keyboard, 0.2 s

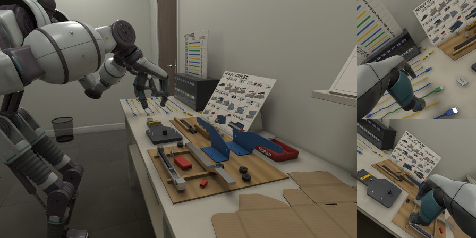R -89 185 796, 0 100 1, 90 0 43, 28, tips 22 25 153, 22 92 155, 9 54 93. L -205 260 1358, 0 100 0, -93 0 -36, 49, tips 21 -10 153, 21 -105 155, 9 -54 93. Camera 385, 0 30 96, 100 0 0

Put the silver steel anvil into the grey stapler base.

R> d1 r2 s12 e3 x1
